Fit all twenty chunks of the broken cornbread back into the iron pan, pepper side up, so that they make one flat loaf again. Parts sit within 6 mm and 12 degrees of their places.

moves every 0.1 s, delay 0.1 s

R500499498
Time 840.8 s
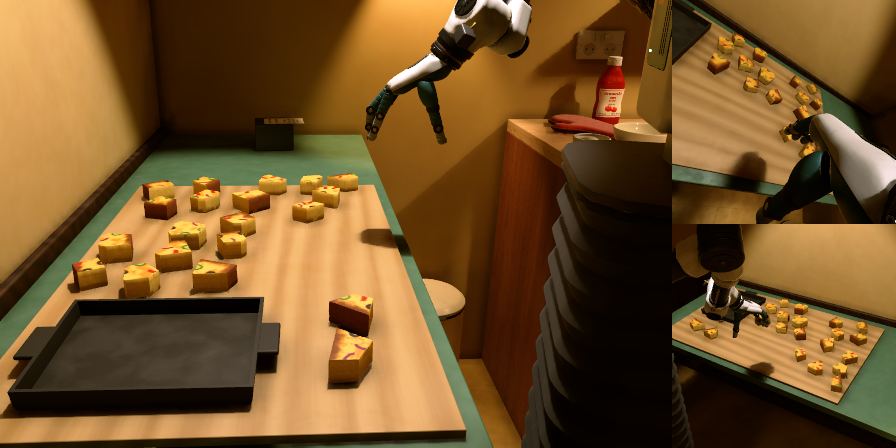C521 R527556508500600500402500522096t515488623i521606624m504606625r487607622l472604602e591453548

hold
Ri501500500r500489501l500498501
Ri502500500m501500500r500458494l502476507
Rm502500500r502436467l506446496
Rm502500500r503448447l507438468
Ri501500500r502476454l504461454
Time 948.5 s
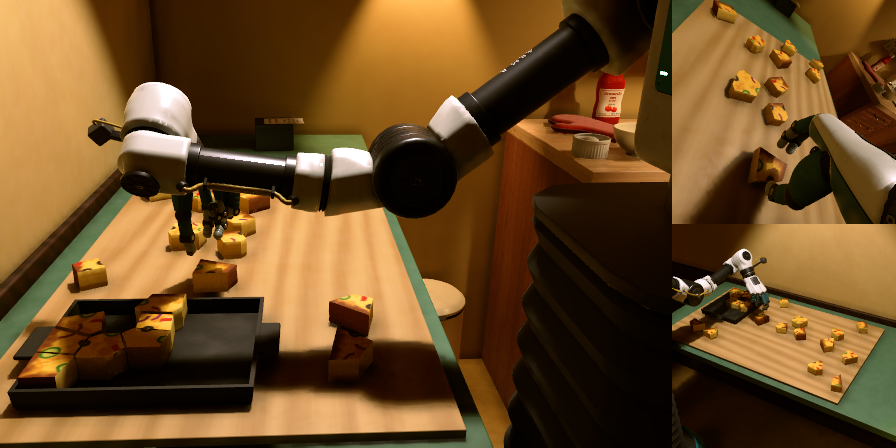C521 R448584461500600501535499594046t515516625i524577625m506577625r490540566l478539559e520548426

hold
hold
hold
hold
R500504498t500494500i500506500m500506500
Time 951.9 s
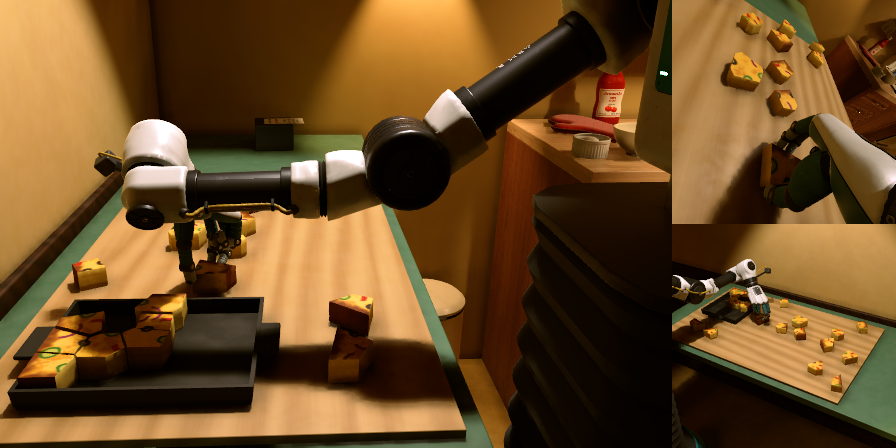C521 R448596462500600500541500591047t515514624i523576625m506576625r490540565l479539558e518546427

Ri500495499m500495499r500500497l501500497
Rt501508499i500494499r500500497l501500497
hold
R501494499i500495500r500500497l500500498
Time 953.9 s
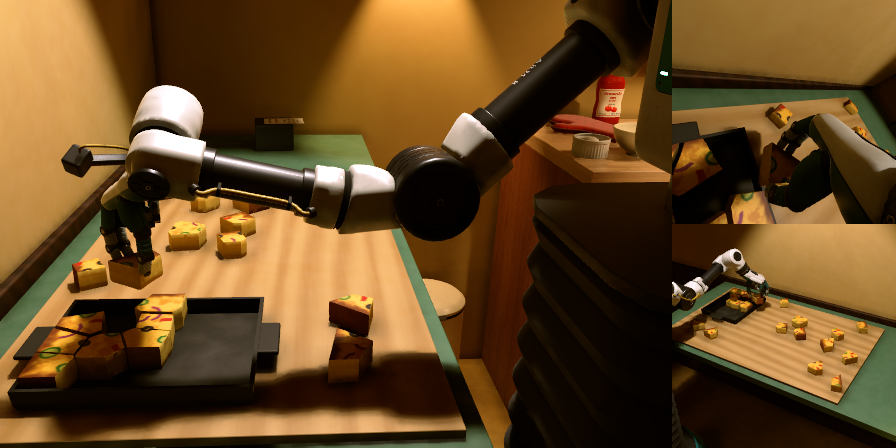C521 R428584440501600500426500568046t515514624i524575625m506575625r490543556l478542551e524552419

R483498480500469501500
R483498481499469500500
R484499481499470500500
R487497484500474501500
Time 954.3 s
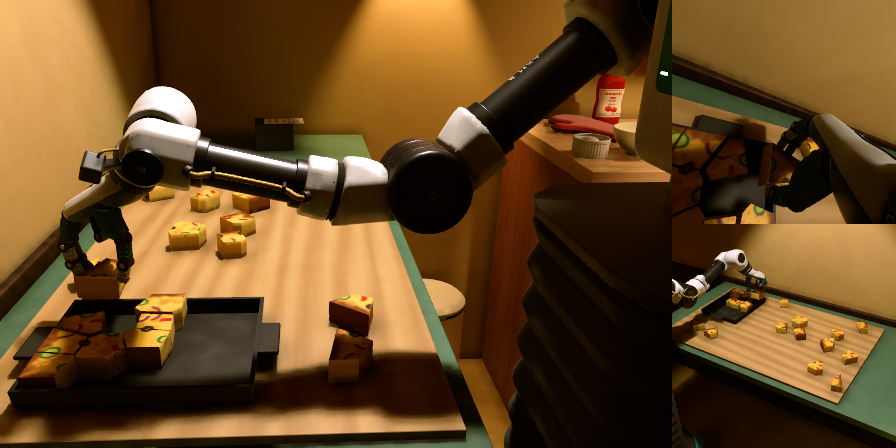C521 R420585432501600500404501528046t515514624i524575625m506575625r490543556l478542551e523550420

R491498488500481501500
R495497493499489500500
R499498496
R501498499500499500500
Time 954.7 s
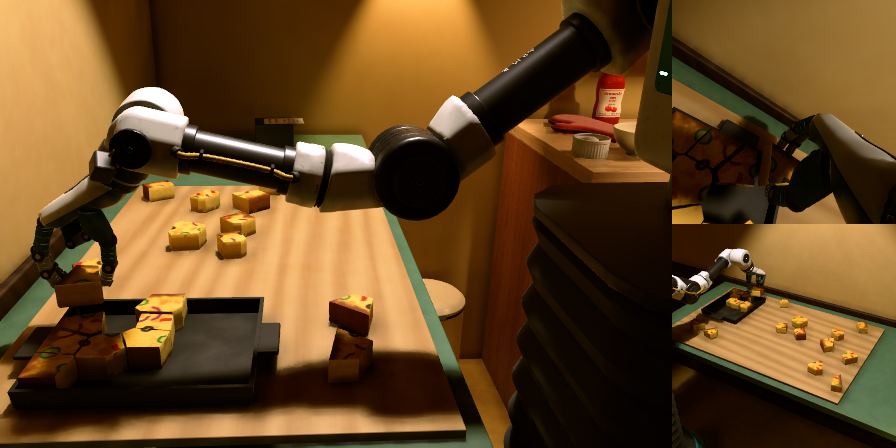C521 R416584428500600500400500504046t515514624i524575625m506575625r490543556l478542551e519547421

hold
hold
R501500500500497501500
R501501501500495501500
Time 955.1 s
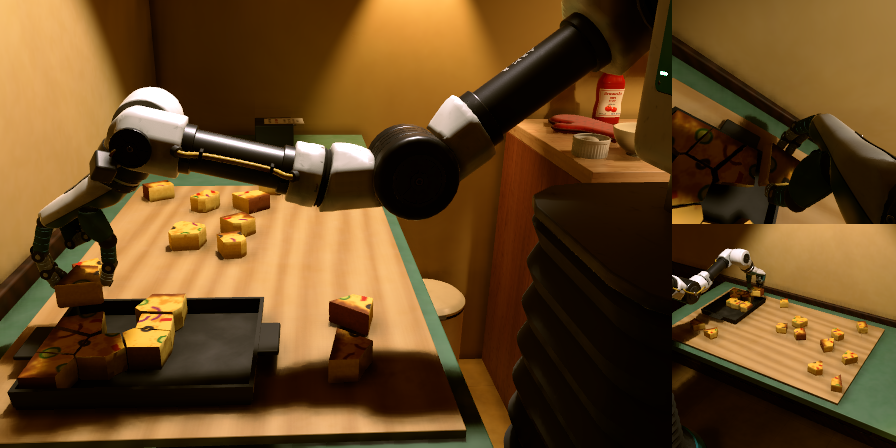C521 R416585428500600500400500502046t515514624i524575625m506575625r490543556l478542551e519547422

R502502501500495501500
R502502500500496500500
R502504500
R501504499501499500500
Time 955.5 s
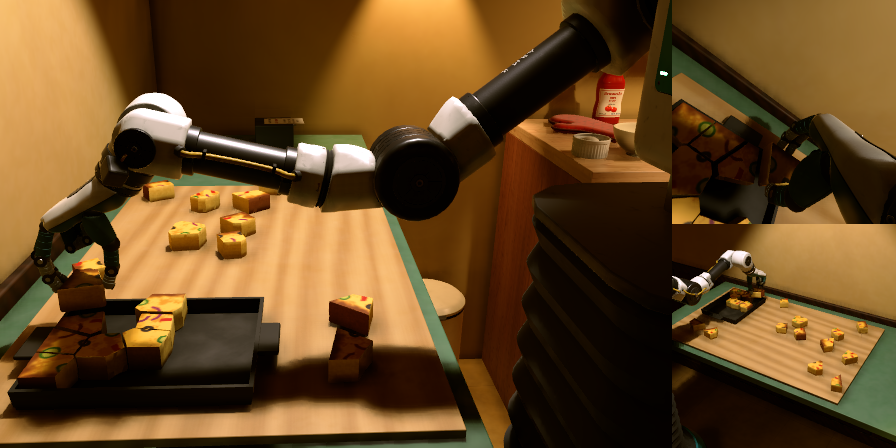C521 R416586428500600500400500496046t515514624i524575625m506575625r490543556l478542551e520547423

R502506498
R502507496
R502507497
R501506498
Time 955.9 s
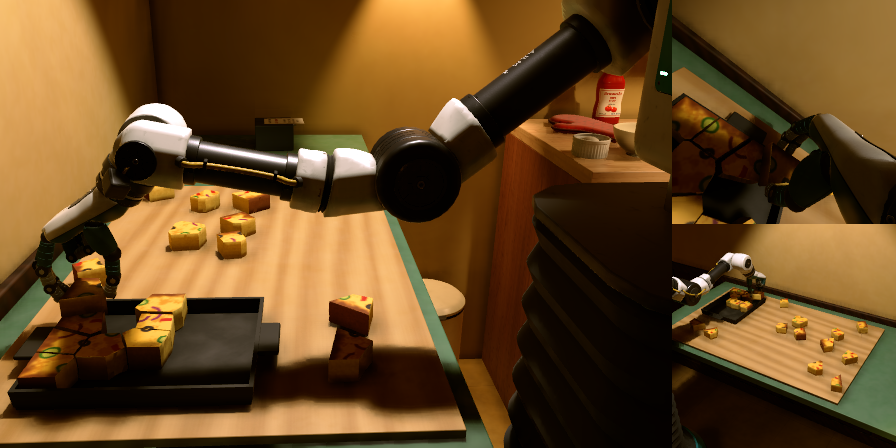C521 R417590428500600501400500496046t515514624i524575625m506575625r490543556l478542551e520548423

R501506499
R501506499
R501505499
R501503500
